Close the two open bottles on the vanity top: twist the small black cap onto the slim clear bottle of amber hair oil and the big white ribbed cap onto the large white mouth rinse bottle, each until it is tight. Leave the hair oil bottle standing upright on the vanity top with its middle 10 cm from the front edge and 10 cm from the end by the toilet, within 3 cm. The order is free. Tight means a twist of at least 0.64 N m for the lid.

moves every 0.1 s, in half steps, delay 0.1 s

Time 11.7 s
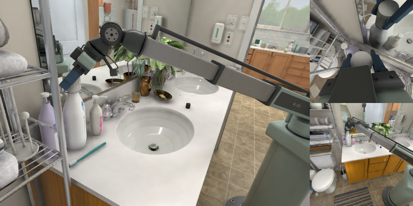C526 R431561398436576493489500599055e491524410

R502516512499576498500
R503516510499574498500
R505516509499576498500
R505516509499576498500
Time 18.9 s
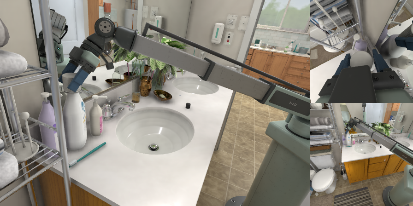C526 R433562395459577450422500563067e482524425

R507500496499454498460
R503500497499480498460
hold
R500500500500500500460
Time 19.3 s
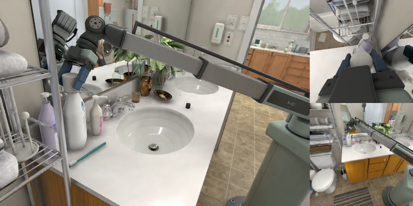C526 R434561394475576440408501539057e472524431

R498500501500500500490
R498500501500500500490
R498500501500500500490
hold
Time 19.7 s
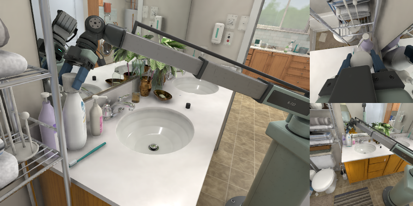C526 R434561394475576440408501539055e472524432

hold
hold
hold
hold
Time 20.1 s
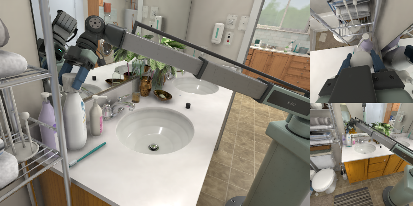C526 R434561394475576440408501539055e472524432

R495494504501520502500
R489488506501538502500
R486486511501548502500
R483486517500554500500
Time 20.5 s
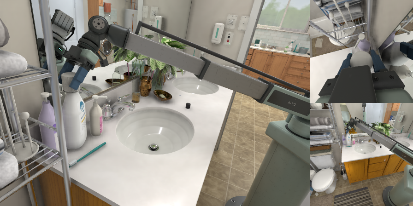C526 R432561395465577446416500555055e475524430

R482492520500556500500
R484490518500556500500
R484492521500556500500
R484494521498552501500
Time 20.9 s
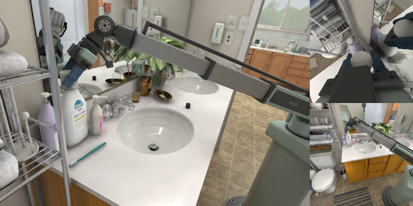C526 R429560399447577464445501583055e482523425

R487504516500536500500
R492510512500520500500
R495518509500510500500
R499518506501508502500
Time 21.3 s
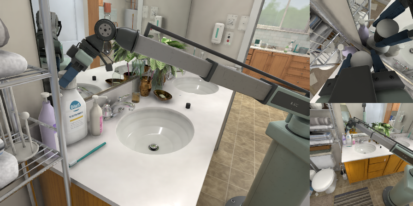C526 R426561402440576477465501594055e484524420

R500526503502510499500
R500534503502510499500
R500536503
hold
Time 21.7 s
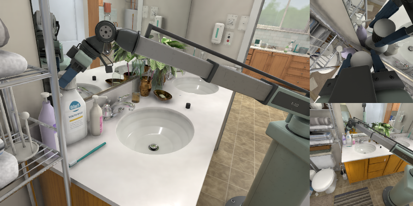C526 R426561402438576481471500596055e485525418

hold
R501536504500506497500
R501536504500510497500
R501536504500516497500
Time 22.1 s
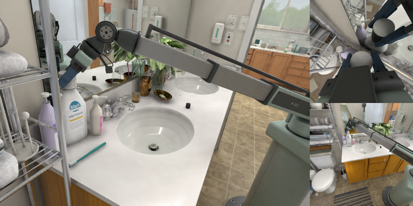C526 R426561403437575482473501596055e485525418

R499538506502522496500
R499538506500524497500
R499538506500524497500
R499538506499524496500
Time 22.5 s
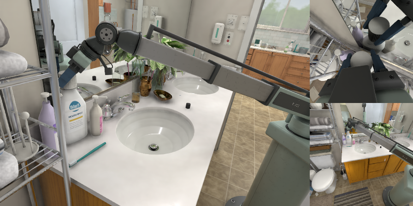C526 R426561403435575491487500599055e486525414

R499538506499526496500
R499536506499522496500
R498536504499516496500
R498536504499514496500
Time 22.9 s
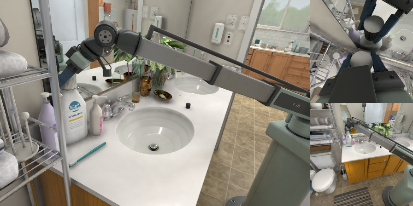C526 R426561404434575499499500600055e486525410

R498536504499512496500
R497536503499512496500
R497536503499512496500
R497536503499518496500
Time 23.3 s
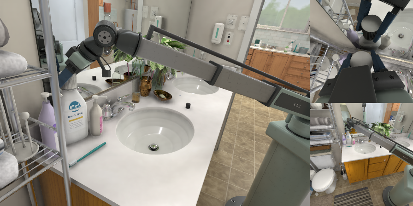C526 R426561404434575503506501600055e486525408

R497536505499522496500
R497536505499520496500
R497536505499516496500
R495536507499514496500
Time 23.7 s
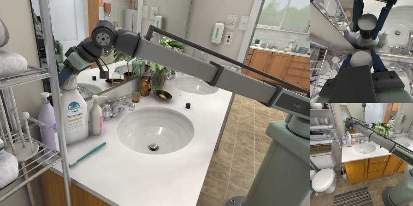C526 R426561404435575510516500599055e486525405

R495536507499512496500
R495536507499512496500
R495536507499512496500
R495536507499514496500
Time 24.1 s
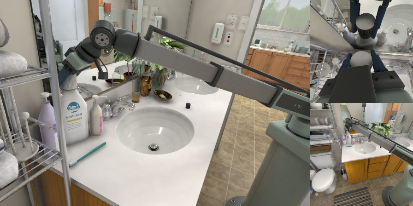C526 R426561404436575513521500598055e486525403

R494536508499514496500
R495536509499514496500
R495536509499514496500
R495536509500514497500
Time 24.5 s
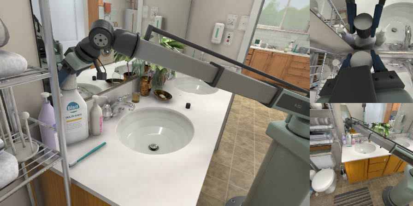C526 R426561405437576516526501597055e485525402

R499500498500498500500
hold
hold
R500500500
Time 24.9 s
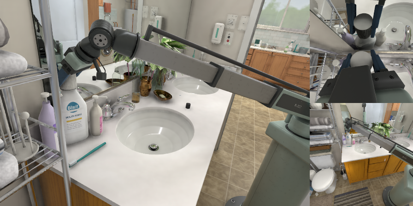C526 R426561404437576516526501597055e486525401

hold
R500498500500498500500
R502492496500484500500
R505486491500468500500
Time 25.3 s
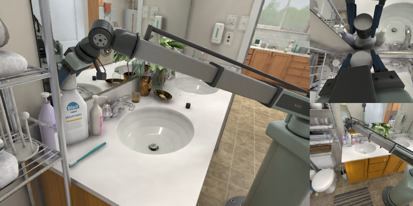C526 R426561404436576516524500597055e486525401

R510484487499452498500
R513486484499440498500
R513492484500436500500
R515494480500436500500
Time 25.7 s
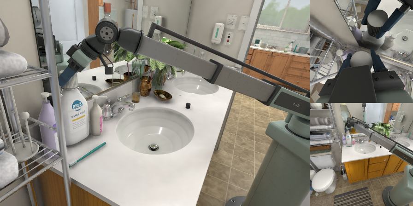C526 R428560401436576492488501599055e488523410

R516496482499438498500
R519496482499438498500
R517498483500436500500
R516502487500440500500
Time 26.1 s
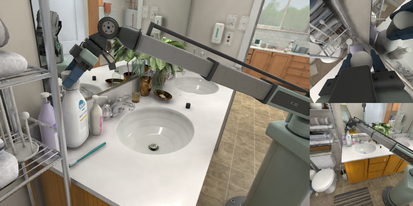C526 R431560397446576464446501584055e486523421

R511508491502456499500
R507510496502472499500
R504506499
hold
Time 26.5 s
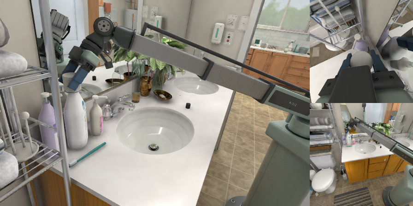C526 R433561396458576451424501565055e481524427

hold
R500504500
R500496500500500500500
hold
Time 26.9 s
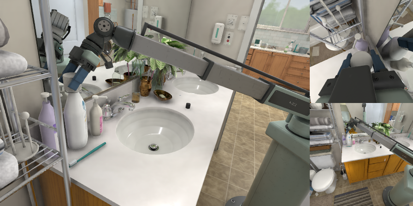C526 R433561396458576451424501565055e481524428

hold
hold
R501496502
hold
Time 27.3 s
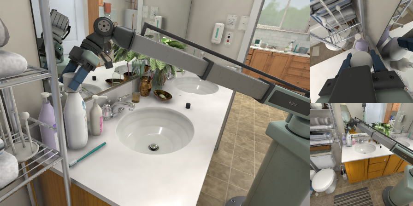C526 R433561396458576451424501565055e481524428

hold
hold
R500500500500500500521
hold
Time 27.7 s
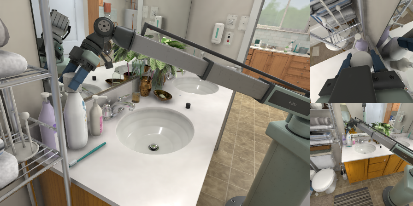C526 R433561396458576451424501565055e481524428

hold
hold
hold
hold
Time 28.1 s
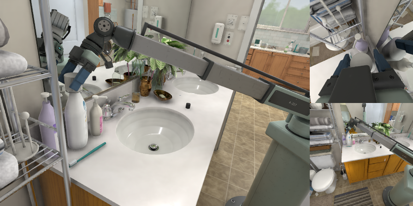C526 R433561396458576451424501565076e481524428

hold
hold
R514484514
R528468531500500497500
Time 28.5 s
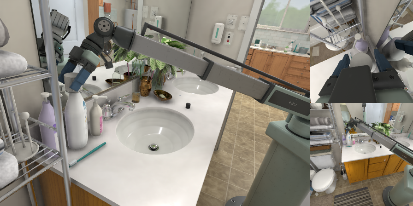C526 R433561396458576451424501565076e481524428

R550458552
R563464562
R581478571502508496500
R585502573504516489500
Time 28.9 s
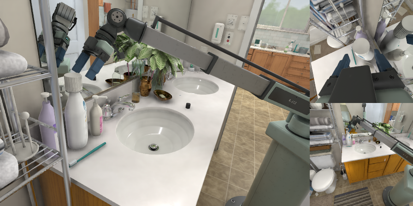C526 R444553407459577451424501565076e489518436

R587516571507520484500
R585520573507522484474
R588522573507524484500
R589524572508524481500
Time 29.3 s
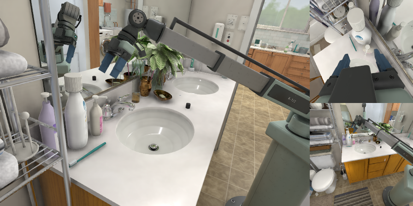C526 R462556422461583461435506576076e506517446

R589524572508524481500
R588524573508524481500
R587524571507524484500
R587522571507522484500
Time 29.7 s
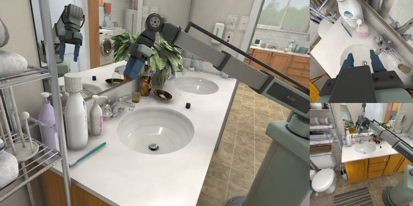C526 R481561437466590471451509587050e522518454

R591526573508524481500
R588528570508524481500
R590532569508524481500
R589536572508524481500
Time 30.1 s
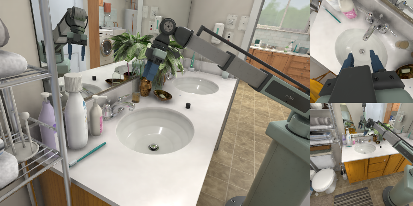C526 R500567452474595481468510594050e536521462

R584540568509522482500
R586540567509522482500
R586540567506524482500
R586540567506524482500
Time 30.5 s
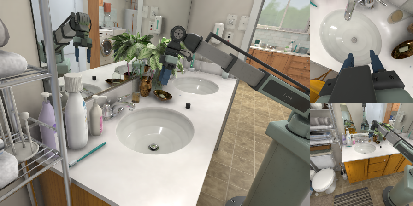C526 R518575467483598490485508599050e550527470

R588542570508524481500
R587540566509522482500
R584540565507522484500
R584542565506520485500
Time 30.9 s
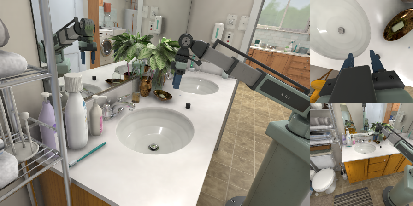C526 R537584481495600497503503600050e561534479

R578548561505512491500
R572554557
R559556547
R545554536
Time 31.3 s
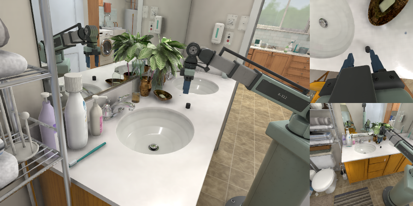C526 R553594493500600500511500599050e574543488

R534548526
R525538518
R512522511
R503508503
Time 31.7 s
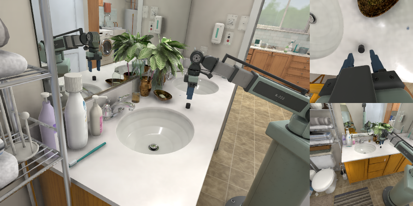C526 R559604498500600500511500599050e582552493

hold
hold
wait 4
R503524497
R505546496
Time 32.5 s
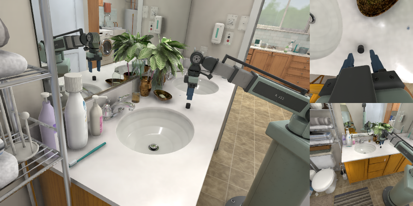C526 R559604498500600500511500599050e583553493

R503556495
R502550496
R502542499
R501530502
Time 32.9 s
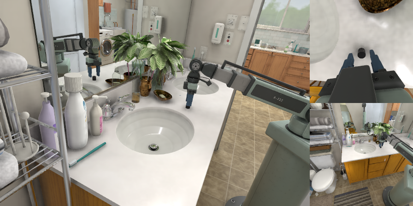C526 R560614498500600500511500599050e584562492

R500516500
R500506500
hold
R500500500500500500460
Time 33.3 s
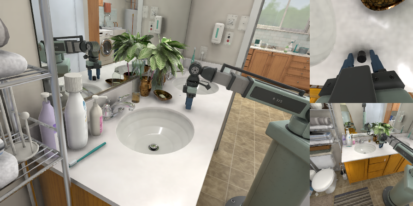C526 R560618498500600500511500599050e584565492

R500500500500500500460
R500500500500500500460
hold
R500500500500500500460
hold
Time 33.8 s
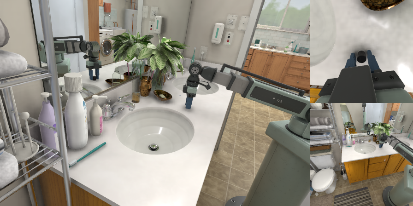C526 R560618498500600500511500599032e584565492

hold
hold
hold
hold
R489474496500498500500
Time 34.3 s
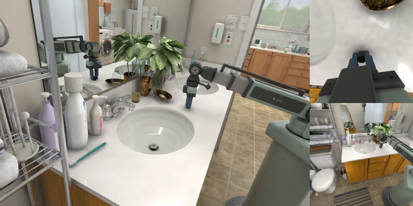C526 R560619498500600500511500599024e584565492

R477444493500496500500
R460424489500494500500
R445418486500494500500
R428420481499494498500
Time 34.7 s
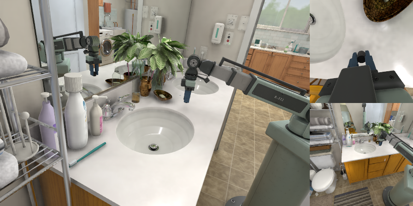C526 R554606496500600500507500600024e579557491

R418428479499494498500
R413432475500492500500
R410434475500492500500
R410434475500492500500
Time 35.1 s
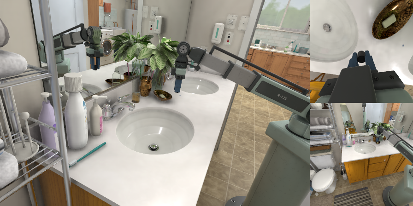C526 R537591491501600500502500600024e562543488

R411438477498494501500
R411438477498494501500
R411438480500494500500
R406442489500492500500
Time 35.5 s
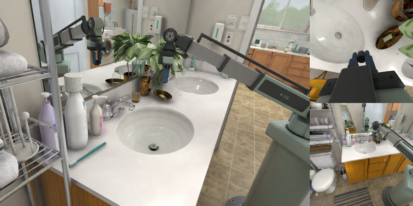C526 R518578486501600499498501600024e543530484

R400450504500492500500
R405466526500494500500
R409478543501494502500
R419490553500494503500
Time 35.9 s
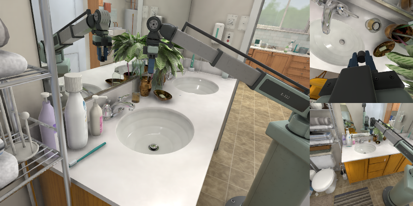C526 R498568489501600500492500600024e523520485

R435498550498494501500
R450502543500496500500
R463502533
R478500521
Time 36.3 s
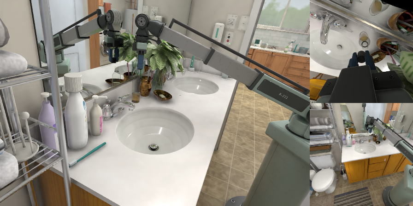C526 R485568499501600499489501599024e509518495

hold
hold
R502500499
R502500499500498500500
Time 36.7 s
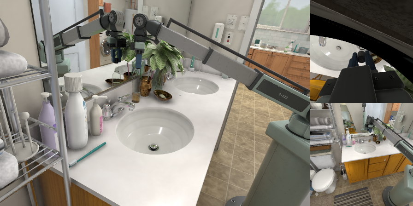C526 R483568501501600500489500599024e506518497

R500500500
hold
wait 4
R498510501
R497520505
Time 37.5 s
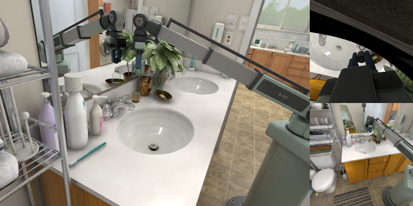C526 R483568501501600500488500599024e506518497

R497524505
R497518503
R499510498501500502500
hold
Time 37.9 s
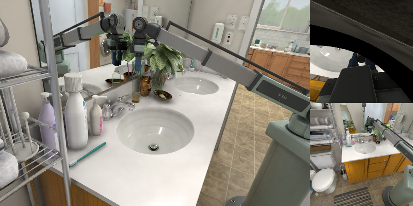C526 R483572501501600500488501599024e506522497

R500500500
hold
hold
R501502502
hold
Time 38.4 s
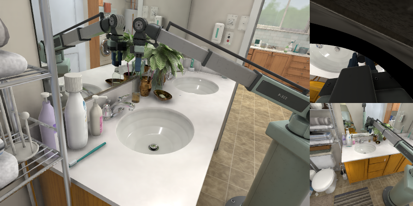C526 R483572501500600500488500599024e506522497

R498506501
R500508500
R500508500
R500506500
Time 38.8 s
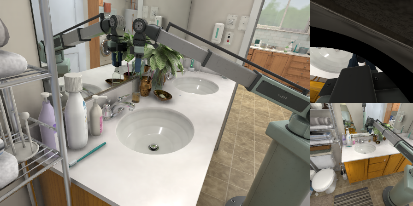C526 R483573501500600500488500599024e506523497

hold
R500502500
hold
hold
R500508500
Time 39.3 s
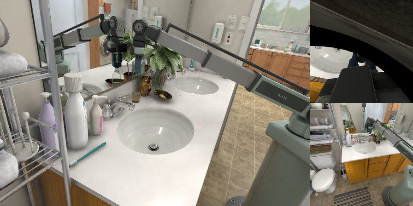C526 R483574502500600500488500599024e506524497

R500518500
R500520500
R500514500500504500500
R500512500500520500500
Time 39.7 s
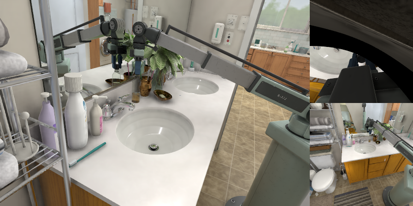C526 R483577502500600500488500599024e506527497

R500510500500542500500
R500506500500568500500
R500506500500588500500
R500506500500596500500
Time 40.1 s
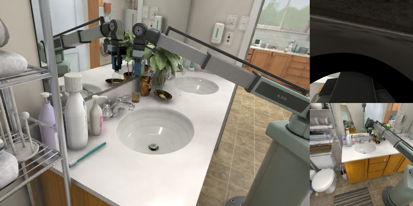C526 R483578502500600500517500599024e506528497

R500506500500600500500
R500506500500600500500
R500506500500598500500
R500506500500600500500
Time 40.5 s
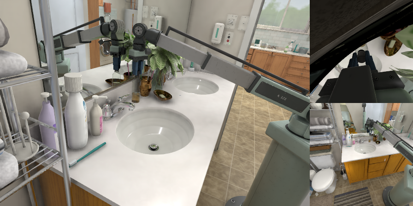C526 R483578502500600500576500565024e506528497

R499506498500600500500
R499506498500602500500
R500508500500598500500
R500508500500600500500
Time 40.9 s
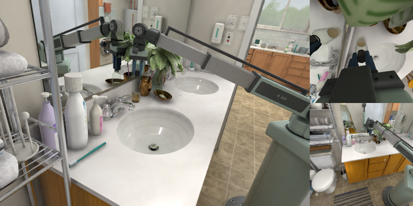C526 R483578501500600500600500498024e506528497

R500506500500598500500
R499504498500582500500
R500502500500558500500
R500500500500532500500
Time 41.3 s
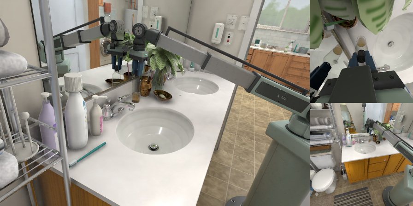C526 R483578502500600500578500437024e506528497

hold
hold
R500500500500500500515
R500500500500500500511
